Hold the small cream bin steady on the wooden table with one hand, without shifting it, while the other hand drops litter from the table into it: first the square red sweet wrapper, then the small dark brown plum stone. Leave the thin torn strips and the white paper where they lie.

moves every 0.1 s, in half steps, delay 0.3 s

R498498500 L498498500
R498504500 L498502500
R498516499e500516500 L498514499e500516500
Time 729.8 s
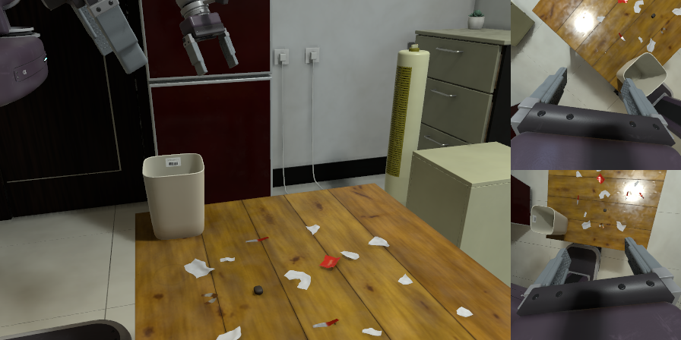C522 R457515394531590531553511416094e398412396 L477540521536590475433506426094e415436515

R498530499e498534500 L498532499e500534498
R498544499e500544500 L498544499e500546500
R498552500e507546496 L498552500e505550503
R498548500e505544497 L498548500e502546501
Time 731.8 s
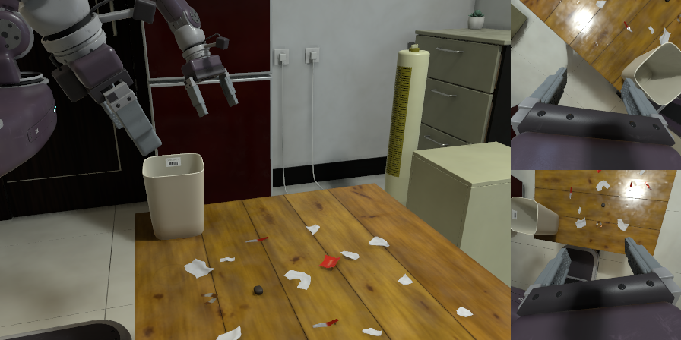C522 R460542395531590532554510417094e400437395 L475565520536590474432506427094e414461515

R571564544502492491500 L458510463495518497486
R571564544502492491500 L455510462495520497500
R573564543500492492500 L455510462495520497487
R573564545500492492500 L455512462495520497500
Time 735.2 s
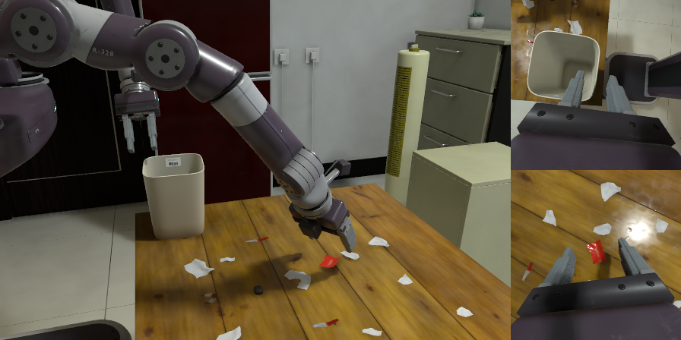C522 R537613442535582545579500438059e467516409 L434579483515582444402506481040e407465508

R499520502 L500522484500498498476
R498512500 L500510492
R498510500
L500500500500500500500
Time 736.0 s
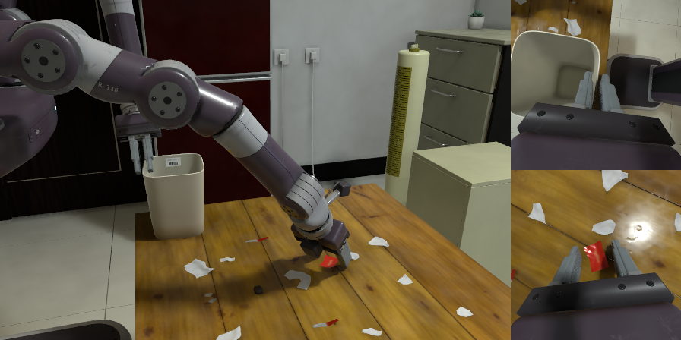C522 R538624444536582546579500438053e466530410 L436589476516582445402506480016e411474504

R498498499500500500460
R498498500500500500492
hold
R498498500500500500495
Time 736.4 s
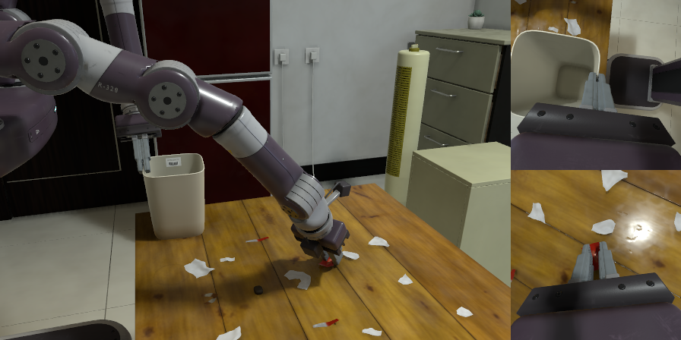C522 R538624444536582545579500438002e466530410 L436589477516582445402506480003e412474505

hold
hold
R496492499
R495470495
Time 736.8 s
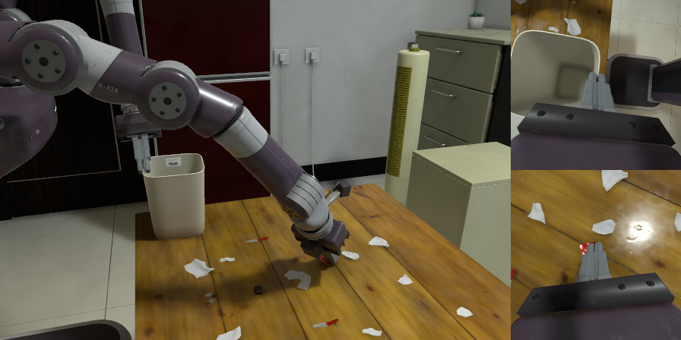C522 R538624444535582545579500438001e466531410 L436589477516582445402506480003e412474505

R492444492 L498500499
R489428490
R489428490
R492454494 L498500500
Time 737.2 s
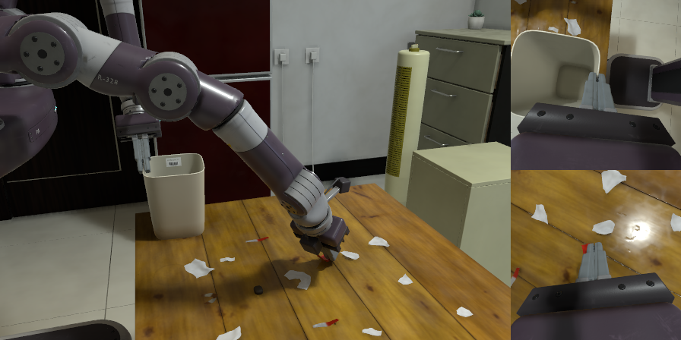C522 R537620443536582545578500438001e466527410 L436589477516582445402506480003e412474505

R495482497
hold
hold
hold
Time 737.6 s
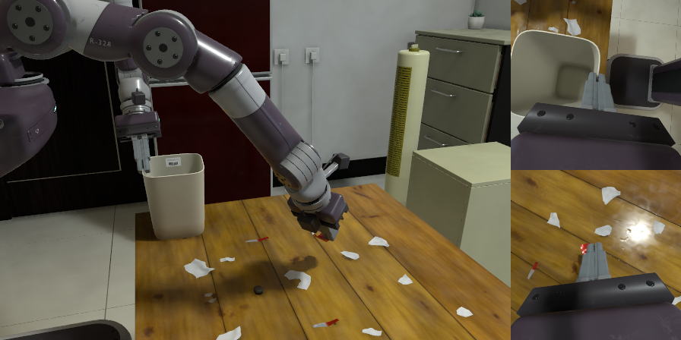C522 R536609442536582545578500438001e467513409 L436589477516582445402506480003e411474505

hold
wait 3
R467486517500492500500
R436472531500484500500
R417458540500478500500
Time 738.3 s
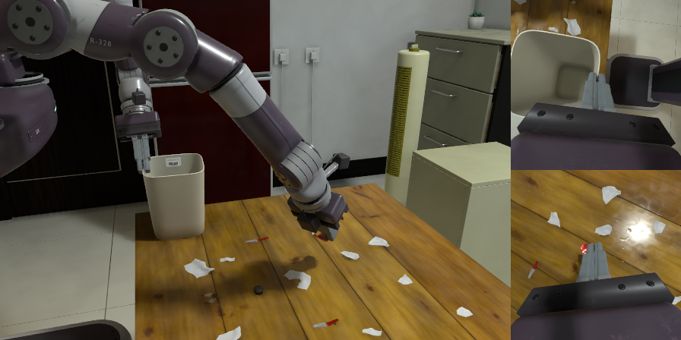C522 R536609442535582545579500438001e467512409 L436589477516582445402506480003e412474505

R410450544500474500500
R408444544500472502500
R408440542500472502500
R408440542500472502500
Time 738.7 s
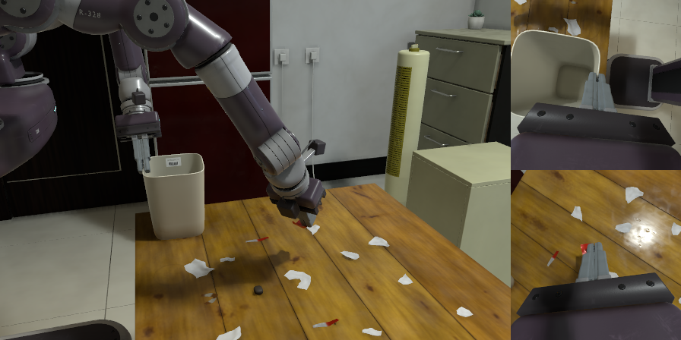C522 R523602448530582549585500448001e464503411 L436589477516582445402506480003e412474505

R408440542500472502500
R408440542500472502500
R408442542500472502500
R406446543500472502500
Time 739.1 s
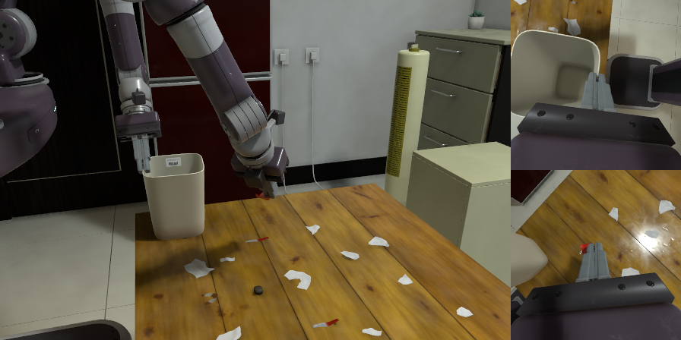C522 R506592456522582553593499463001e456487415 L436589477516582445402506480003e412474505

R404452545500472502500
R400464546500470502500
R397478549500470502500
R401504548500472502500
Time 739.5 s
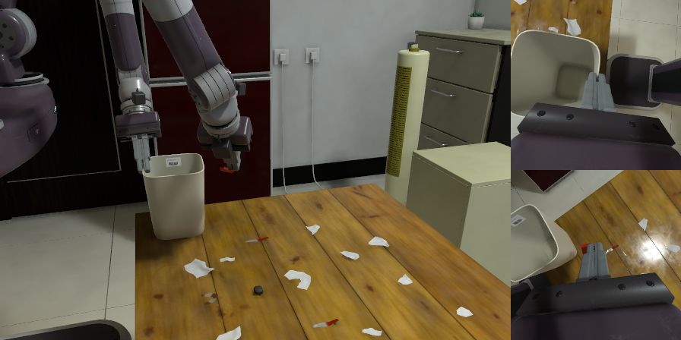C522 R484579466510582557599499484001e446474419 L436589477516582445402506480003e412474505

R407530547500474502500
R424550540500480502500
R444558531500488502500
R462554520
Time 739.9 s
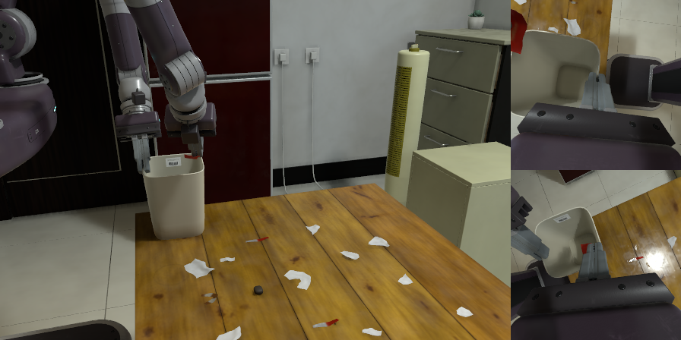C522 R464577476499582557600499504001e437468425 L436589477516582445402506480003e412474505

R476540512
R489522505
hold
R498500499
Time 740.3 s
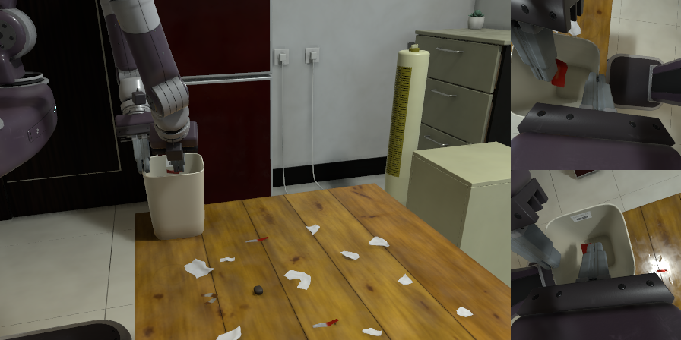C522 R453588482493582557599500511001e436477432 L436589477516582445402506480003e412474505

hold
R498498500500498500539
hold
hold
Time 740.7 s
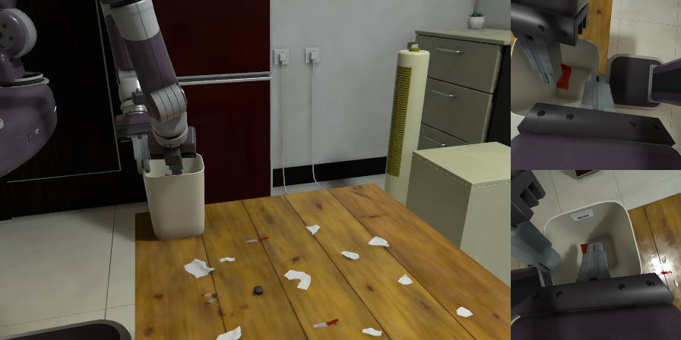C522 R453590482494582557599500511001e436479433 L436589477516582445402506480003e412474505

hold
R499496496
R503476487
R510454475500502500500
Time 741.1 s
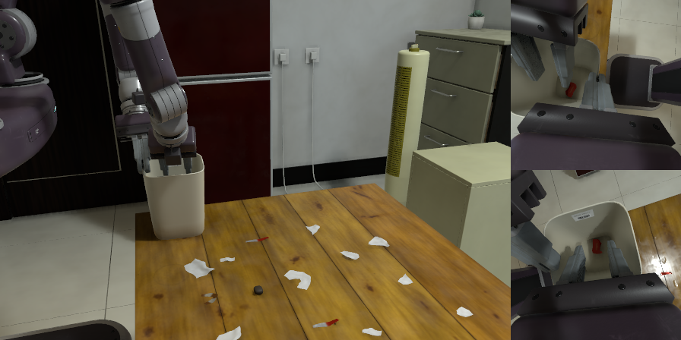C522 R453590483493582557599500512039e436479433 L436589477516582445402506480003e412474505

R525442454500508500500
R537444435500516500500
R550468421500520500500
R557498415500524500500
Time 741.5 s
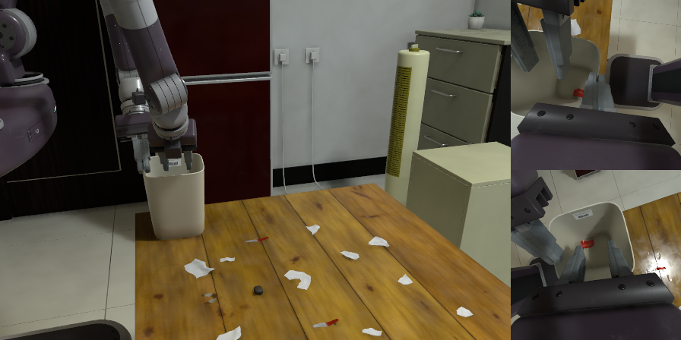C522 R454584479494582557599500511039e435475430 L436589477516582445402506480003e412474505

R561524414500524500500
R560540419500524500515
R556552422498526500500
R557556424498526499515
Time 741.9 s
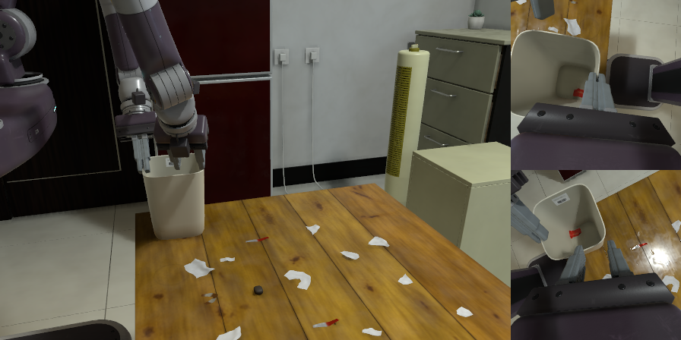C522 R464579464501582558600500497039e437469419 L436589477516582445402506480003e412474505

R555560424498526499500
R555562424500526498515
R555562424500526498500
R555562424498526499500
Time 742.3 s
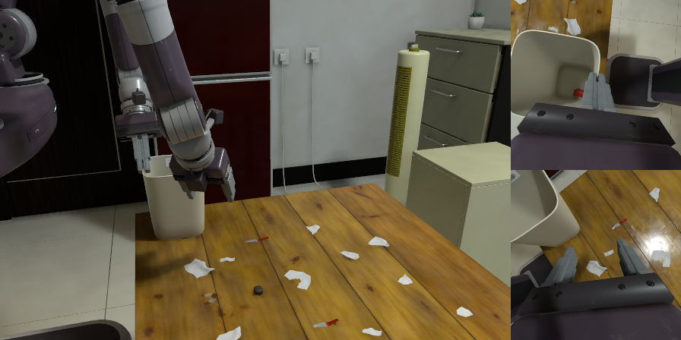C522 R476589448511582557598501480070e445478409 L436589477516582445402506480003e412474505

R555556424498526499500
R553550425498524499500
R544536437498520499500
R531522453498516499500
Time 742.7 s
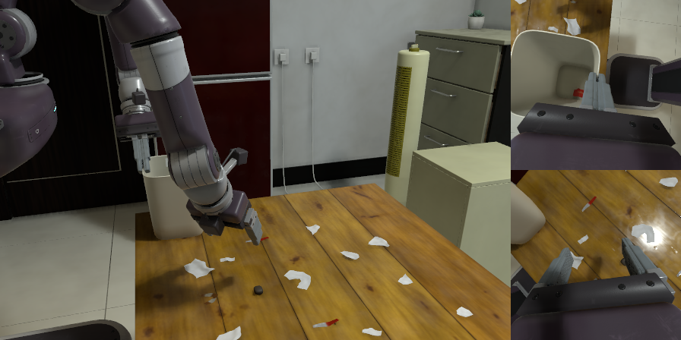C522 R488603432521582554593501463085e452491399 L436589477516582445402506480003e412474505

R516508475
R506500490
hold
hold
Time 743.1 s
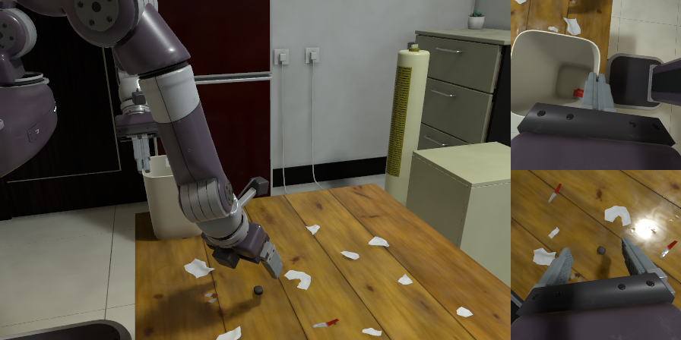C522 R498611418529582550586501449085e455499392 L436589477516582445402506480003e412474505

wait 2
R506518509500500500478
R512538515500500500460
R512546514500500500464
R506544507
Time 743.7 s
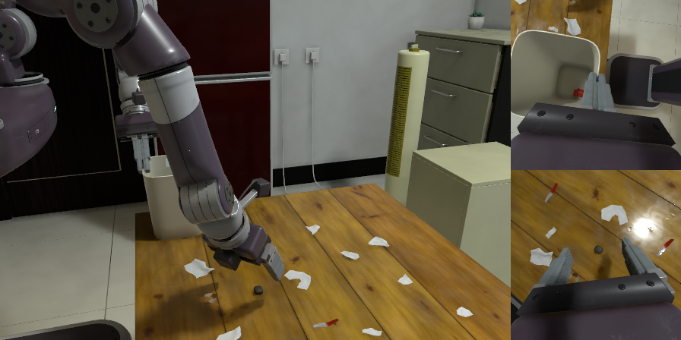C522 R498611417529582549586500449085e455500391 L436589477516582445402506480003e412474505

R501532504
R498520500
R498512500
R498510500
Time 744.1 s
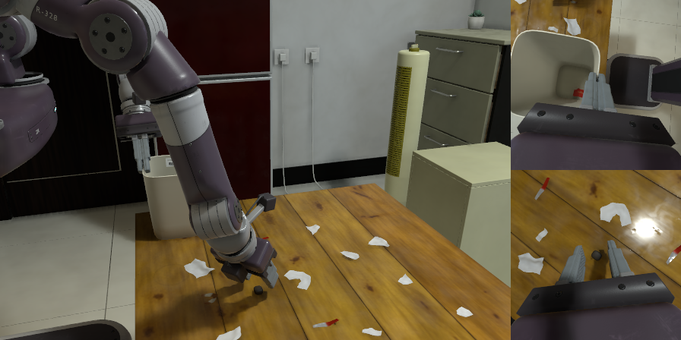C522 R501620420529582549586501449040e457509393 L436589477516582445402506480003e412474505

R500504500
hold
hold
R498498500500500500460
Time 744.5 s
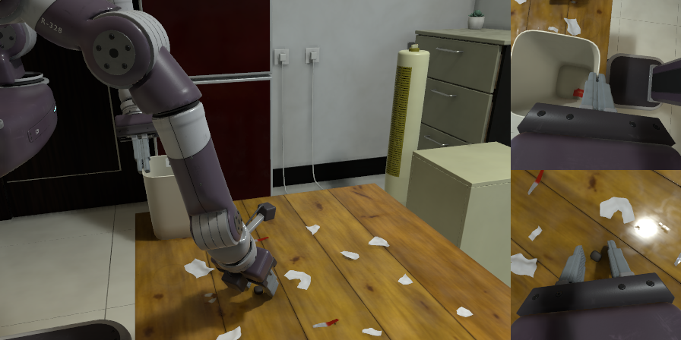C522 R501624420529582549586500449040e458513393 L436589477516582445402506480003e412474505

hold
hold
hold
R498494499
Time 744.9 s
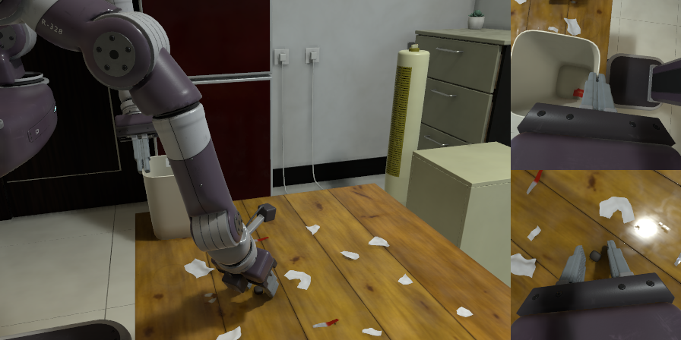C522 R501624420529582549586500449026e458513393 L436589477516582445402506480003e412474505

R497472495
R494446491
R493430487
R491432488
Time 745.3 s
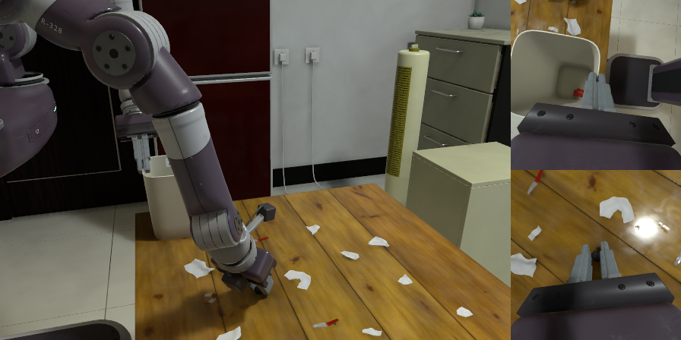C522 R500623420529582549586500449019e458512393 L436589477516582445402506480003e412474505

R494456493
hold
hold
hold
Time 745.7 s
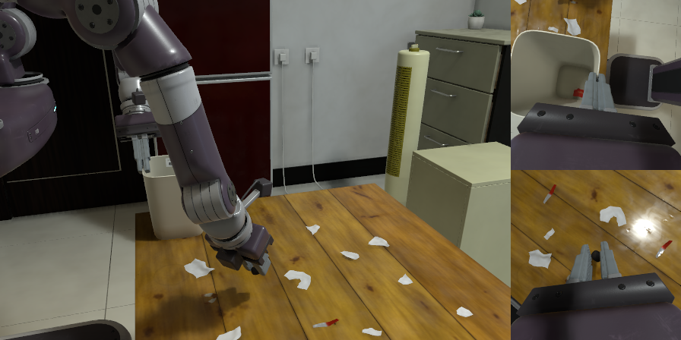C522 R499610417530582549586500449019e455500391 L436589477516582445402506480003e412474505

R480480528500492500500
R461462556500484500500
R450448573500480500500
R448440577502476500500
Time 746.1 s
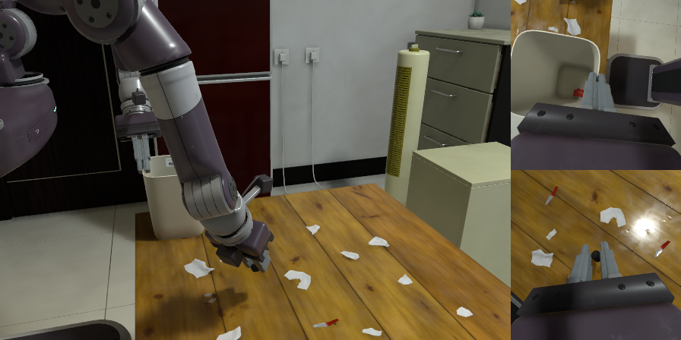C522 R499609418529582549586500449019e455499391 L436589477516582445402506480003e412474505

R446434580502474500500
R446432578502474501500
R448432577500474502500
R448432579500474502500
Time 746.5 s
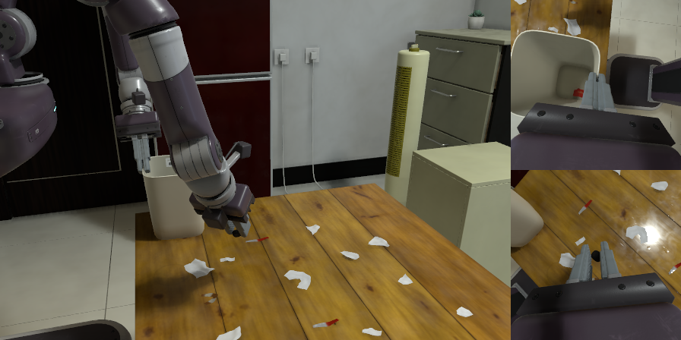C522 R489598433522582553593499463019e451488400 L436589477516582445402506480003e412474505

R444436580502474501500
R443440583502474501500
R439452586500474502500
R438466588500474500500
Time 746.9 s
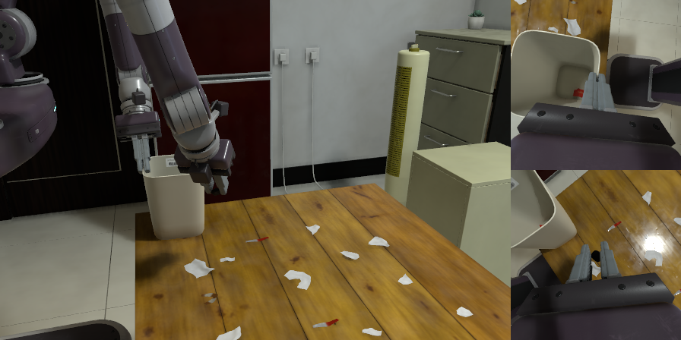C522 R479586448513582555598499478019e444475410 L436589477516582445402506480003e412474505

R435494587502474500500
R436522580502476501500
R444548564502480501500
R458558546502486500500
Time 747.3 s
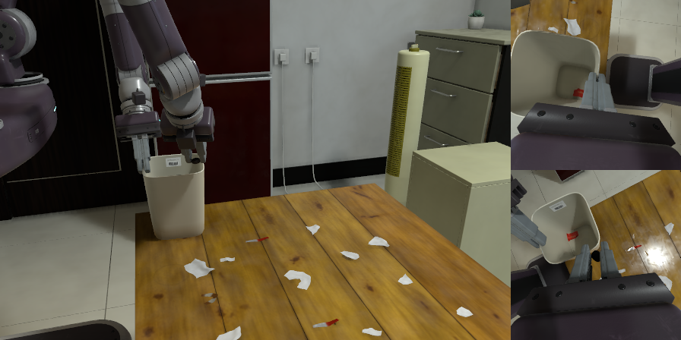C522 R467576466502582557600499497019e436467420 L436589477516582445402506480003e412474505

R470554528
R481542515
R489524507
hold
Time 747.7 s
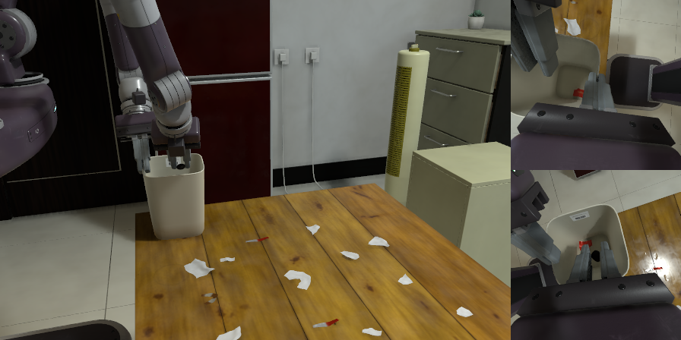C522 R455586481493582557599500512019e435475430 L436589477516582445402506480003e412474505

hold
hold
hold
hold
hold
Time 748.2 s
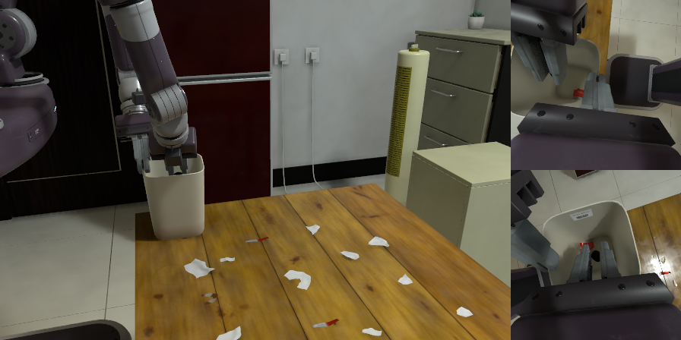C522 R453591482494582557599500512019e435480433 L436589477516582445402506480003e412474505

R500500498
hold
hold
hold
R500498500500500500521
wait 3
R498486492
R500462477
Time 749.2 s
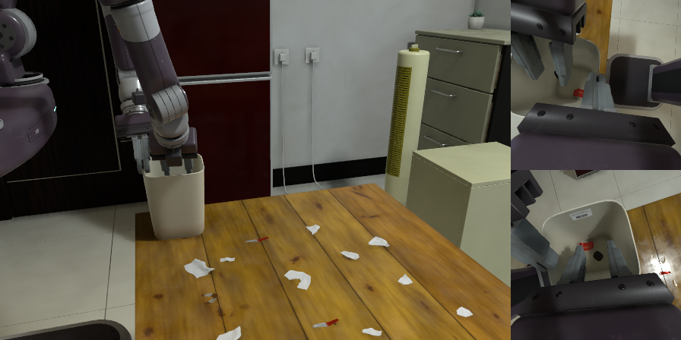C522 R453591482493582557599500512040e436480433 L436589477516582445402506480003e412474505

R504440460
R507424445
R507418432500500502530
R506418426
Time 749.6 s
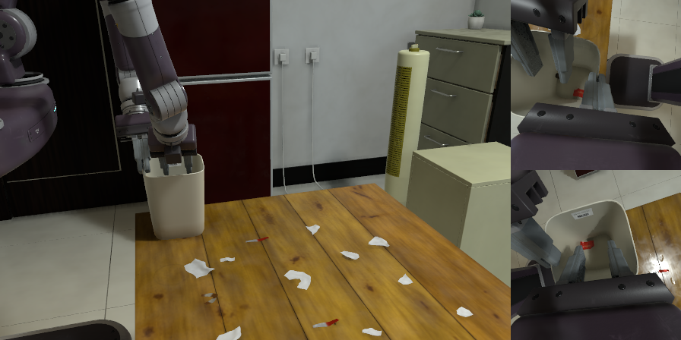C522 R453587480494582557599500511040e435476431 L436589477516582445402506480003e412474505

R506428428498498500500
R505442439
R504462458
R501482479
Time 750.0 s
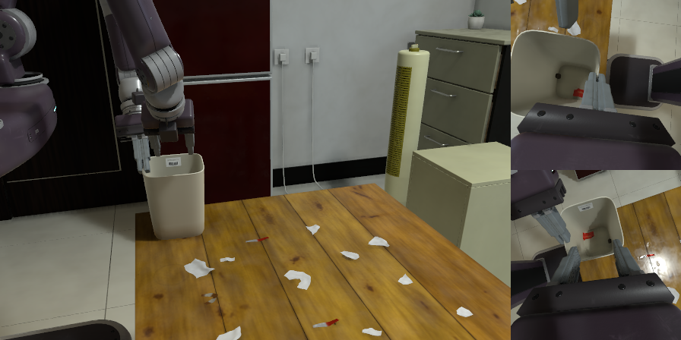C522 R455570466494581558599500511070e431462419 L436589477516582445402506480003e412474505

hold
hold
hold
L498500499500500500529
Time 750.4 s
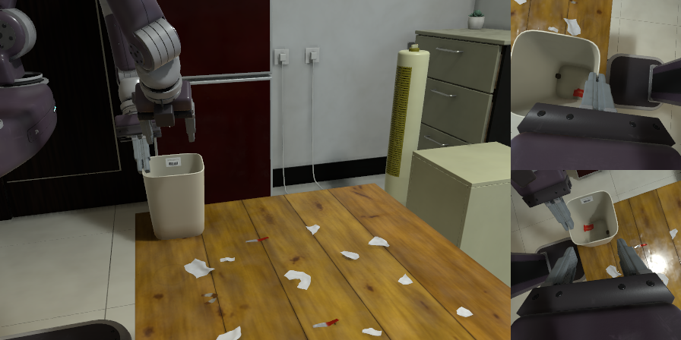C522 R456562457494582558599499512070e427455412 L436589477516582445402506480003e412474505

hold
L500500500
hold
L496486507
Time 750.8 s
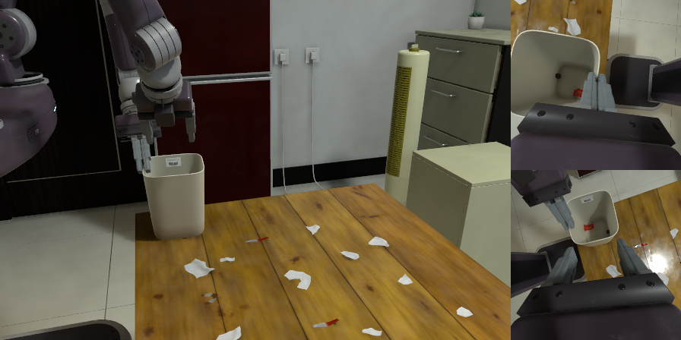C522 R456562457493582557599500512070e427455412 L436589477516582445402506480005e412474505

L491462521
L487440536
L484424552
L481416563500500500538
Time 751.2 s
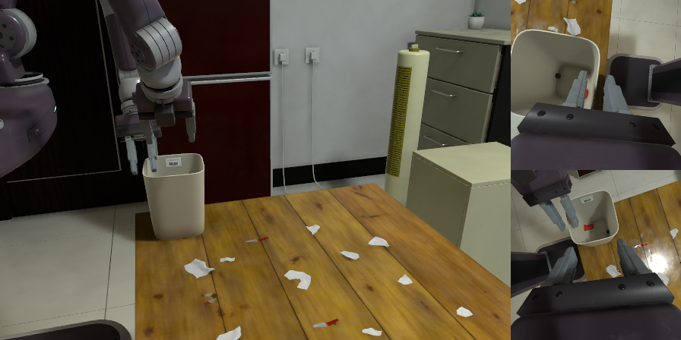C522 R456562457493582557599500512070e427455412 L435588477516582445402506480032e411473505

L479418569
L478428568500502502500
L480442559
L486462541
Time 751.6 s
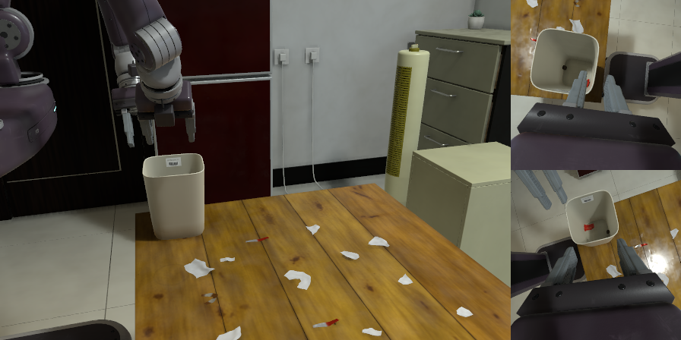C522 R456562457493582557599500512070e427455412 L432573488517582445402507480037e402460510

L492482518
hold
hold
hold
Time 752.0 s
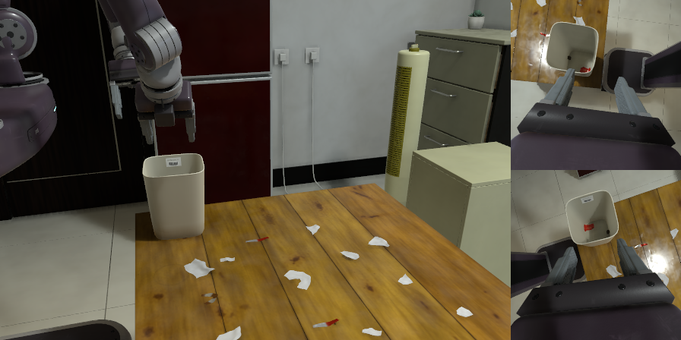C522 R456562457493582557599500512070e427455412 L429561499517582445402507480070e394452513

hold
hold
hold
hold
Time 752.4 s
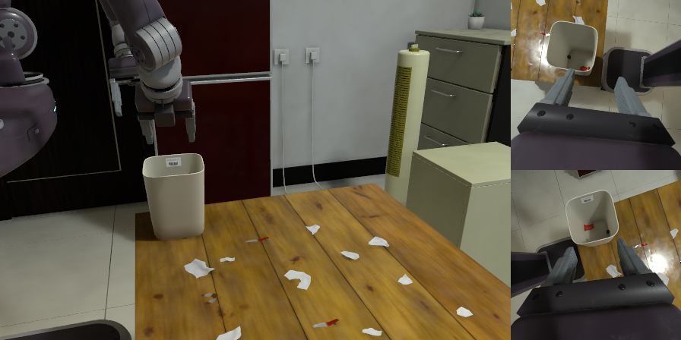C522 R456562457493582557599500512070e427455412 L429560500516582445402506480070e394452513

hold
hold
hold
hold
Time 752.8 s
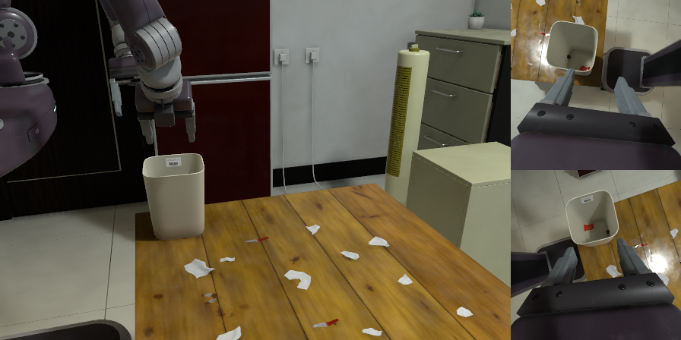C522 R456562457493582557599500512070e427455412 L429560501516582445402506480070e394452513

hold
hold
hold
hold
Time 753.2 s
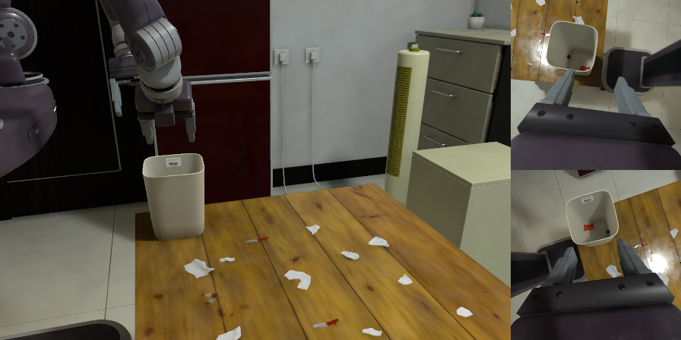C522 R456562457493582557599500512070e427455412 L429560501516582445402506480070e394452513

done
